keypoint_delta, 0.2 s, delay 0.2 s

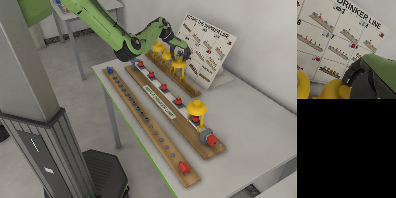R 122 640 1113, 0 100 0, 100 0 6, 39, tips 15 20 124, 24 73 125, 7 74 125, -10 40 66. Base. Camera 786, -4 63 77, 100 7 0

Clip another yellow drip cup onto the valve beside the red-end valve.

R500502500511499501487499500t500508498i499497499m500496499r500500498 B500500500
